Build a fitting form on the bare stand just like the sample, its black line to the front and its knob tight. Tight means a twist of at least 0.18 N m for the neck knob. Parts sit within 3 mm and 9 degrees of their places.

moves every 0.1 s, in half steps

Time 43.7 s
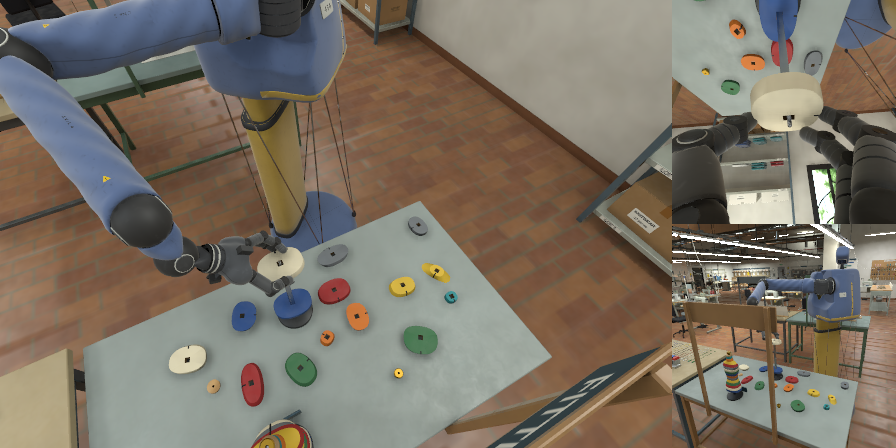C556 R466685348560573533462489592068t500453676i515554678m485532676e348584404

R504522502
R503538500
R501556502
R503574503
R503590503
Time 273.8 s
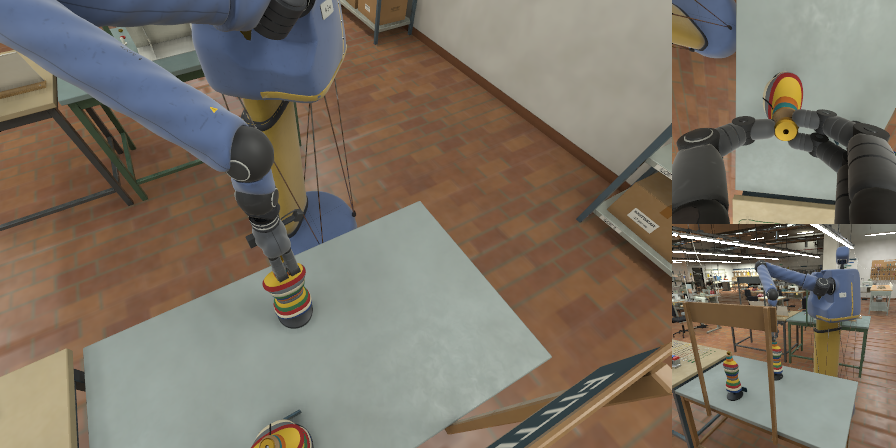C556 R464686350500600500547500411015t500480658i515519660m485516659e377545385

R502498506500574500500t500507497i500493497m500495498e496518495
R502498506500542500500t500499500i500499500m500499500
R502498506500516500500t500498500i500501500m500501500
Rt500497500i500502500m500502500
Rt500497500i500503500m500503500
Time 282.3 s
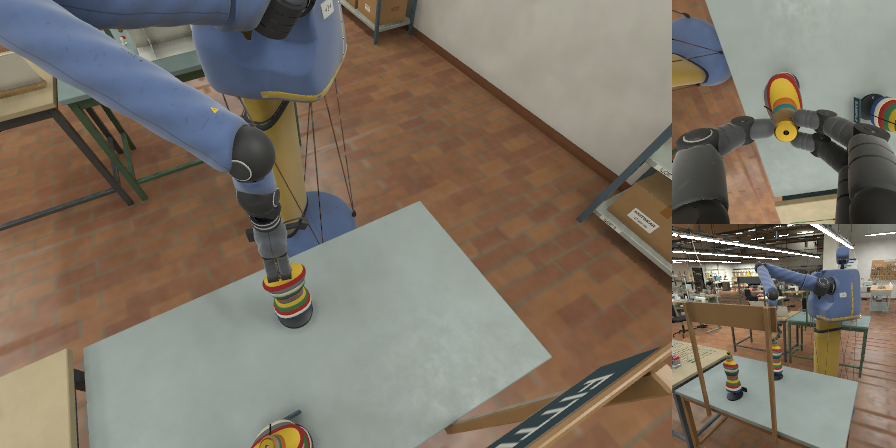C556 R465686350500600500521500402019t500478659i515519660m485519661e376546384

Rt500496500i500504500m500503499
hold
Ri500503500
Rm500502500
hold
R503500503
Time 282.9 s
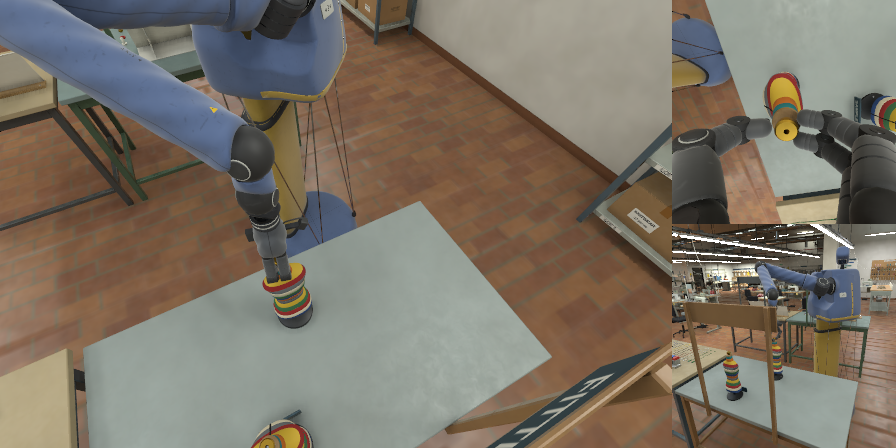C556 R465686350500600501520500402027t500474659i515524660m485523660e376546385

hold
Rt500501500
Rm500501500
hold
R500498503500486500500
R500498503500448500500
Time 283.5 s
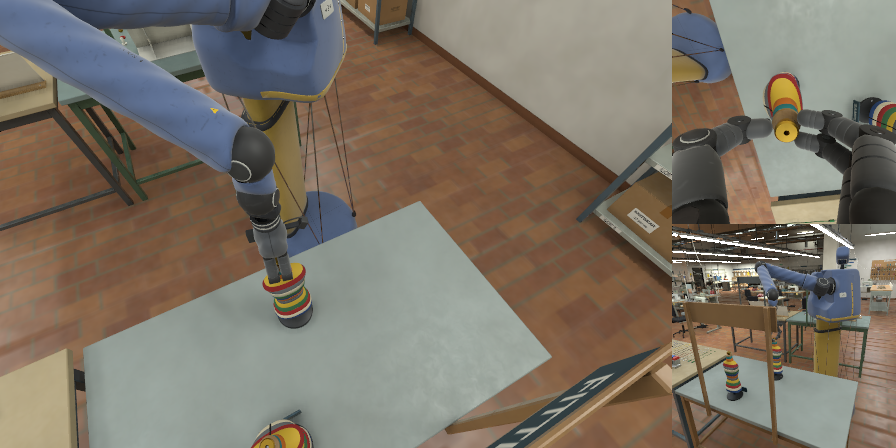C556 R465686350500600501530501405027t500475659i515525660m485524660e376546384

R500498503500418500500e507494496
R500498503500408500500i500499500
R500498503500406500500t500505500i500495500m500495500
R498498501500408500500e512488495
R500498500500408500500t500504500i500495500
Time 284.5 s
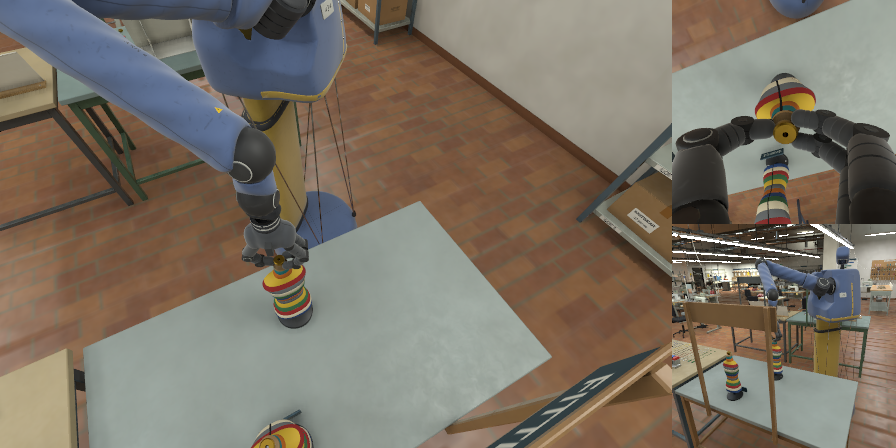C556 R465687350500600501600500509017t500479658i515517659m485519659e380540384

Rt500509495i500493497m500492497
R500496503499516498500t500510496m500491497
R501496504500552500500
R501496504500582500500t500510495i500493497m500490496
R501496504500594500500t500511494i500492497m500489495e490522498
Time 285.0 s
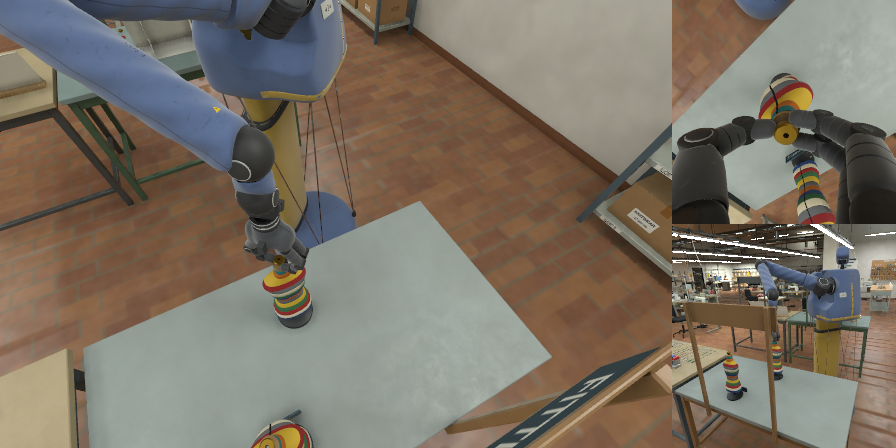C556 R465687350500600500594500465015t500480658i515514658m485520660e379541384

R500496500500586500500t500513493i500493497m500487494
R499498498500562500500m500485493
R497498497500542500500t500515493i500495498m500482493
R498498501500498500500
R498498501
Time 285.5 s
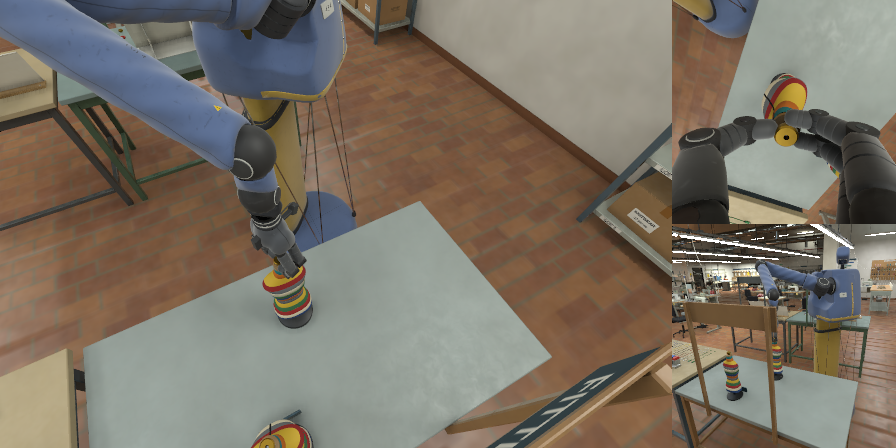C556 R465687351500600500578500437012t500481658i515510658m485521660e378543384

hold
hold
hold
R500498503500500500500
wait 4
R500498503500500500500
hold
hold
hold
Rt500508496i500498499m500489496
Rt500501500i500499500m500497500
Rt500499500i500501500m500501500
Rt500498500i500503500m500502500
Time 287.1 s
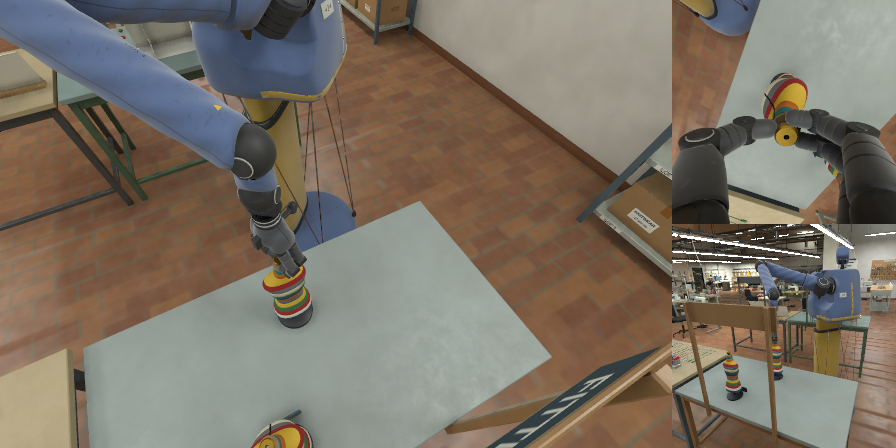C556 R465686351500600499578500438014t500480659i515511659m485523660e378543384

Rt500497499i500504499m500503500
Rt500496500i500508500m500504500
Ri500512501
Ri500512501
Ri500506501m500503501
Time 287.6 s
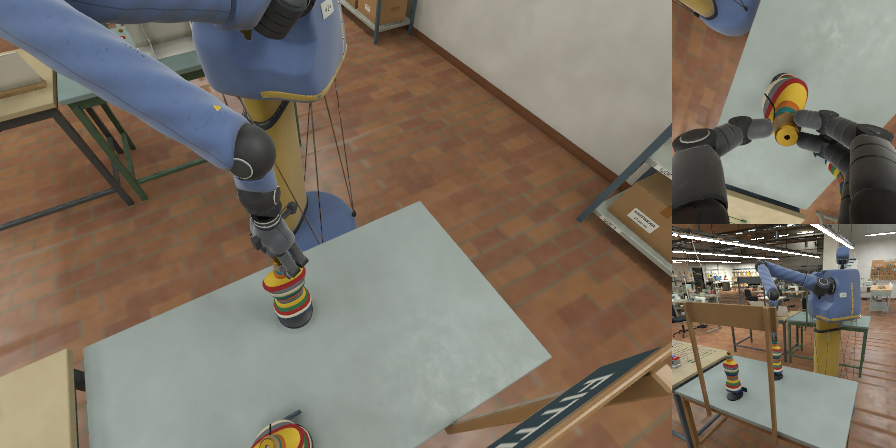C556 R465686351500600500578500438026t500476658i515523659m485526660e378543384

Ri500501501
R501492502t500496500i500503500m500507500
R501484502t500496500i500503500m500507500
R501468502m500501500
R503442503m500496500
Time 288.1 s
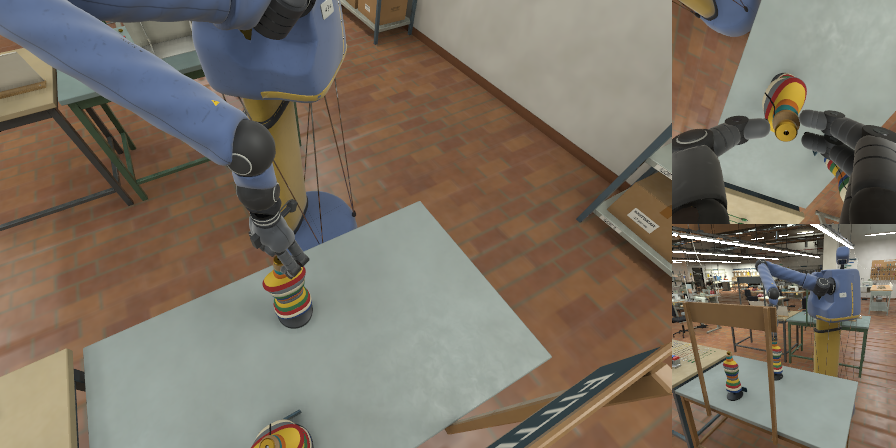C556 R465683351500600499578499438036t500472658i515527660m485533660e377542386

R501424504t500492500i500507500m500502500
R501416502t500489507i500516513m500512513
R501420502t500482517i500520518m500518518
R501442502t500483516m500513513e493488514
R501468502i500507506m500507506
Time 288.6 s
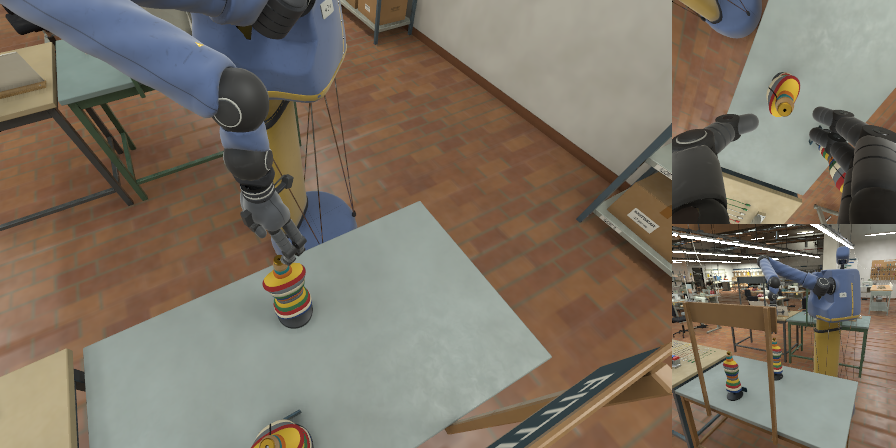C556 R466663351500600499578499438073t500453674i515548677m485548676e374534393

R500486500t500494504
Rt500499500
hold
hold
hold
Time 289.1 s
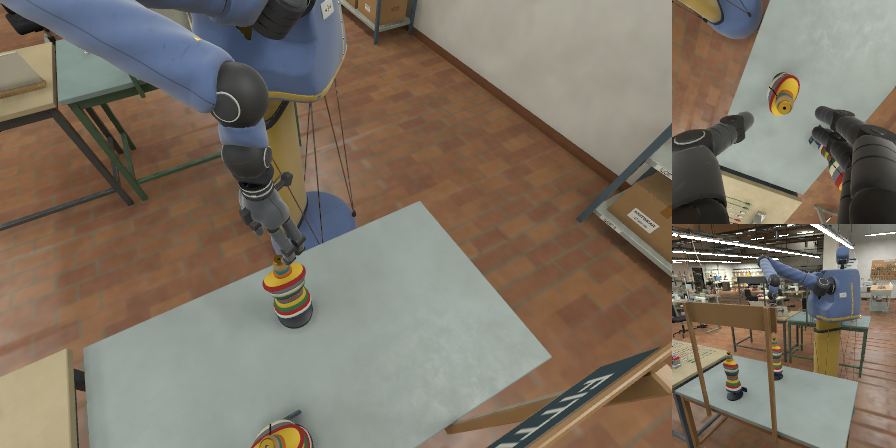C556 R465662350500600500578500438080t500448677i515550678m485551678e374534394

R500504503500484500500t500502500i500498500m500498500
R498514501500464500500t500509492i500489489m500489490
R499526498500448500500t500512487i500488487m500488487
R500534497500440500500t500512484i500487484m500487484
R500542497500444500500t500511489i500489491m500489490
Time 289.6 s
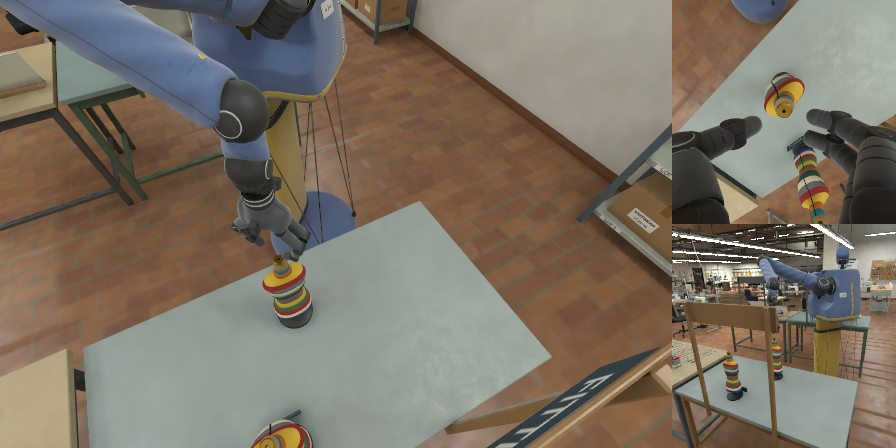C556 R465669350500600500597500475049t500463662i515534663m485534663e376534392

R499552498500454500500i500497495m500497495
R500554500500474500500i500497499m500498499
R500550503t500502500i500498500m500497500e509530474
R500542503t500498506i500496499m500496499
R500532503t500494505i500498500m500498500
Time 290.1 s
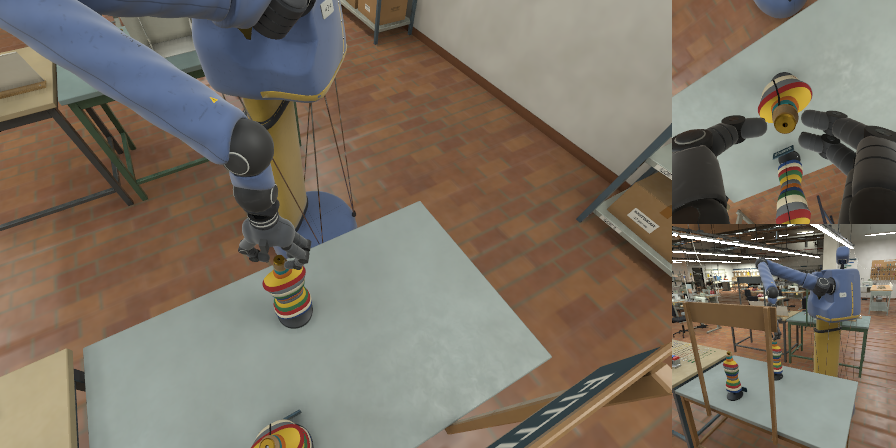C556 R465683349500600501600500492039t500467662i515529660m485529660e379539386

R501520504t500504498m500499500
R501510504t500504496
R500502503
Rt500504499i500496500m500496500
R500498503500498500500t500504500i500495500m500495500
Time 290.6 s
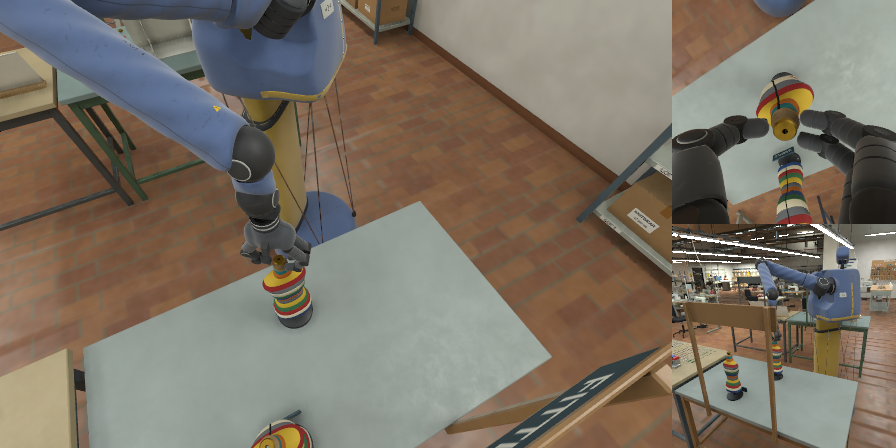C556 R465686349500600501600500492032t500472659i515527660m485526660e380540384

Rt500504500i500495500m500495500
Rt500503500i500495500m500495500
R501496502t500503500i500495500m500495500
Rt500503500i500495500m500495500
Rt500504500i500495500m500495500
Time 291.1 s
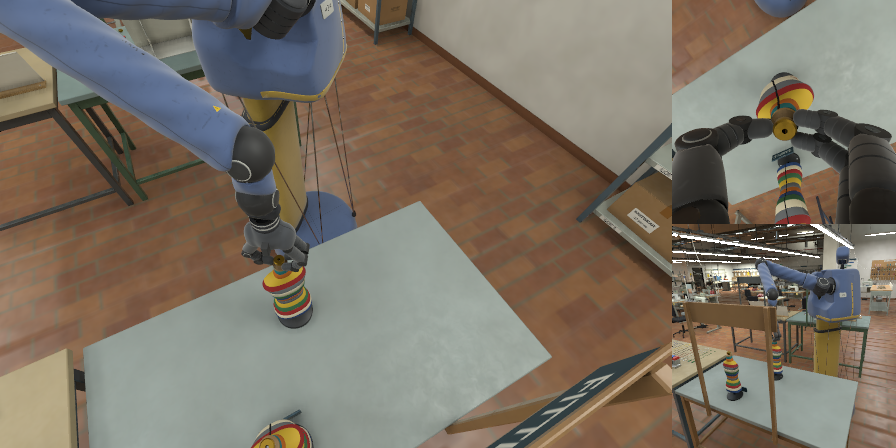C556 R465686349500600501600500492020t500476659i515519660m485519660e380540384

Rt500499499i500498500m500495500
Rt500500499m500499500
Rt500506497i500495498m500496498
Rt500512494i500491495m500493495
Rm500492496
Rt500511495i500490496m500491496
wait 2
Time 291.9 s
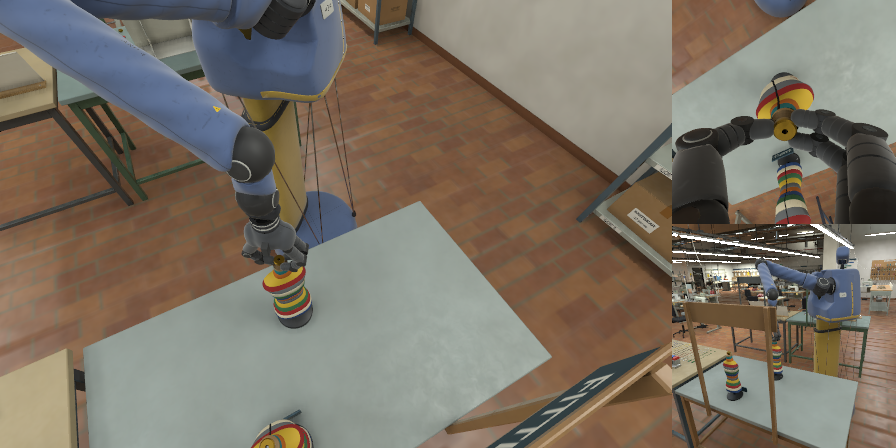C556 R465686349500600501600500492016t500478658i515517660m485516659e380540384

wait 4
R501496502500502500500
R501496502500510500500
R503496503498518501500
R501494504498520501500t500512494i500490495m500491496
R501494504500522500500t500514493i500489494m500490495
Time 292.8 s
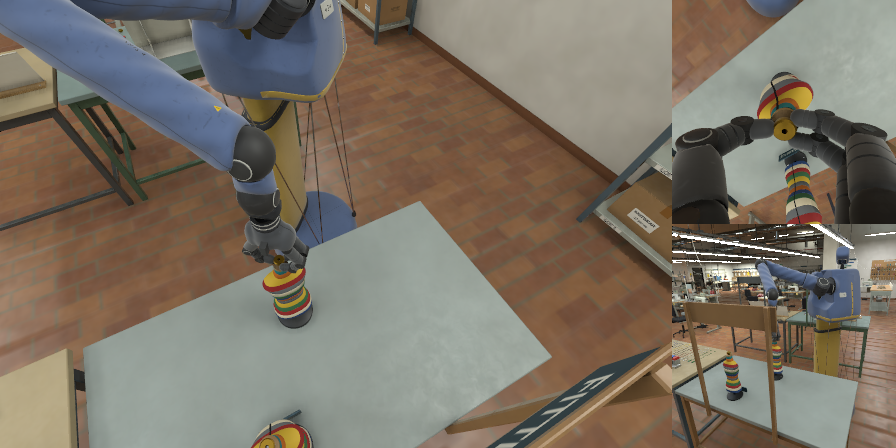C556 R465686349500600500598500481016t500478658i515517660m485516660e380541384

R501496504500522500500t500515492i500488493m500488494
R500496503500498500500
hold
hold
hold
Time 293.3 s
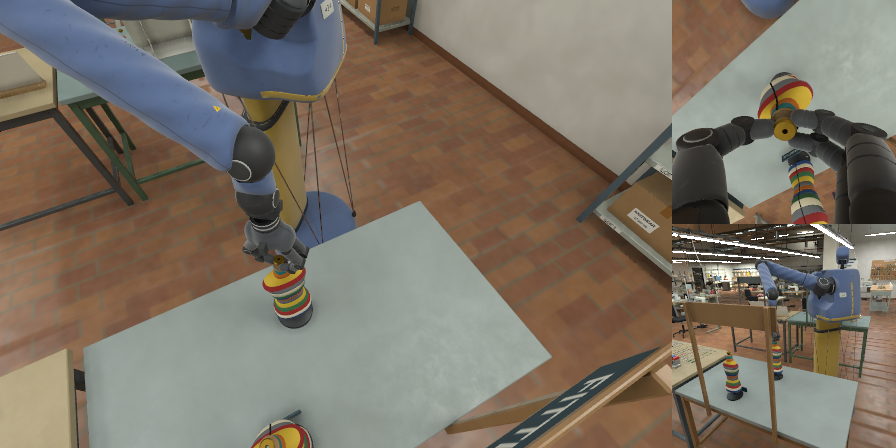C556 R465686349500600501598500479015t500479658i515517660m485516660e380541384

hold
Rt500513493i500489494m500490495
Rt500506497i500495498m500495498
Rt500499500i500500501m500500501
Rt500498500i500502500m500502500
Rt500498499i500503499m500503499
Rt500497499i500504499m500504499
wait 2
Rt500501500i500502500m500503500
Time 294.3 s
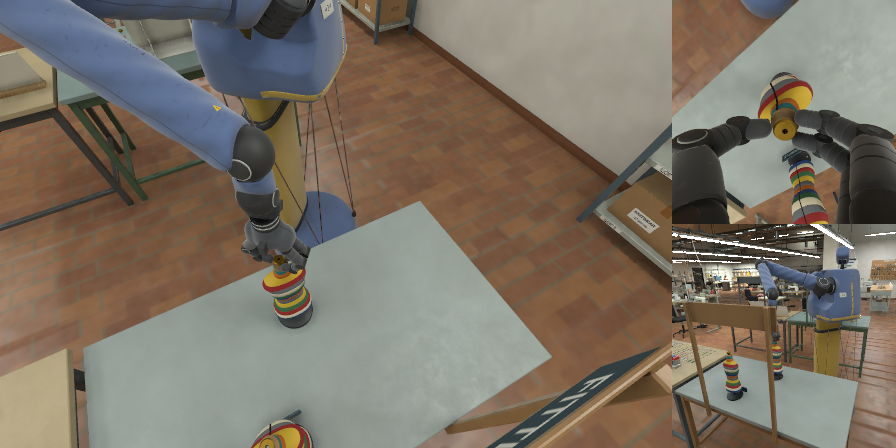C556 R465686349500600501598500478025t500474658i515522660m485521660e380540384

R501490502t500497500i500506500m500506500
R501478502
R501458504t500497501
R501436507t500499501i500501500
R501418507t500492501i500508501m500509502
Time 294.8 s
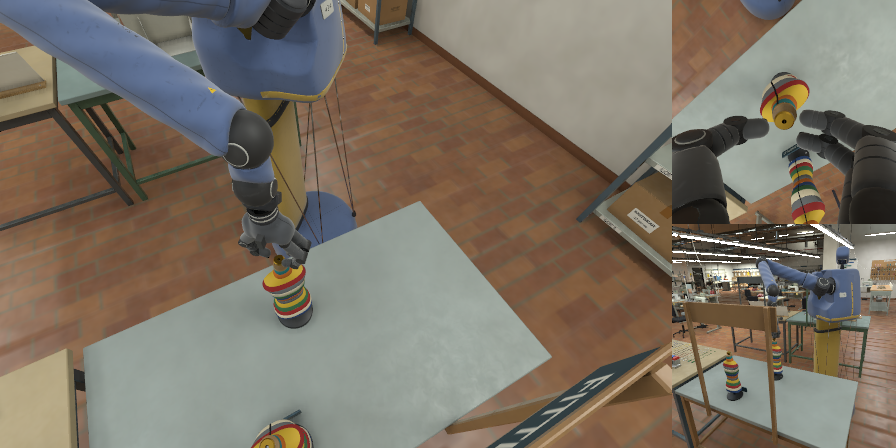C556 R465677350500600500598500478034t500471659i515527660m485527660e378536388

R498410501t500490507i500517514m500517514e485474529
R499428498t500481517i500516516m500516516
R500454500i500510511m500510511
R503478500t500491509i500508506m500508506
R503492500t500497503
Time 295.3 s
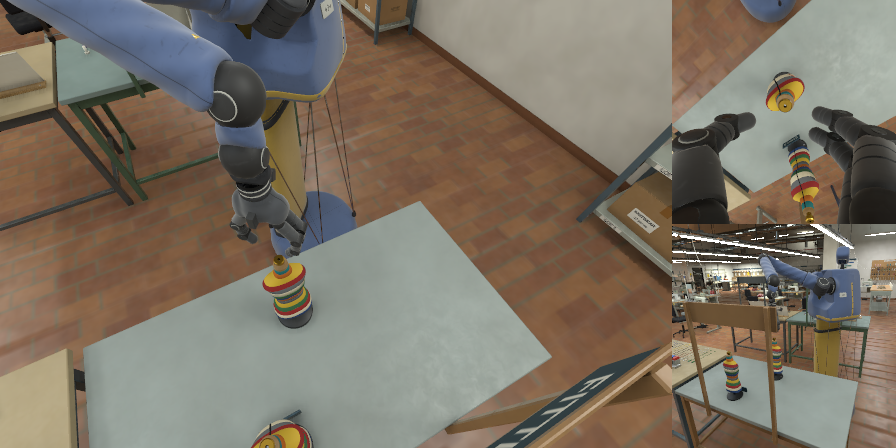C556 R465661350500600500598500478074t500450676i515547676m485547676e375531394

hold
Rt500498499
hold
Rt500499500
hold
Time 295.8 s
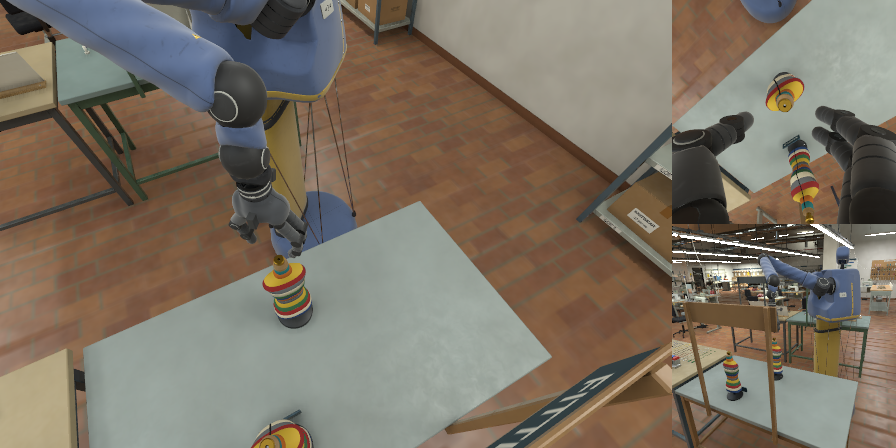C556 R465661350500600500598500478080t500448676i515551678m485551678e375531394

hold
hold
hold
hold
hold
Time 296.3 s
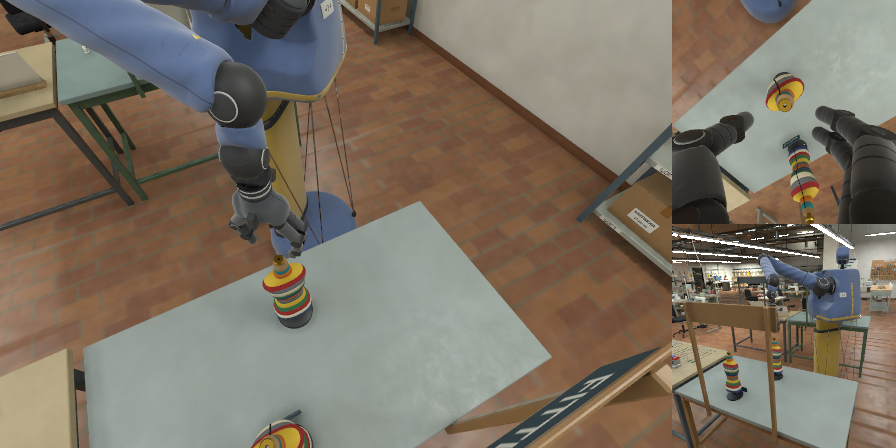C556 R465661349500600501598500478080t500448677i515551678m485551678e375531394

done
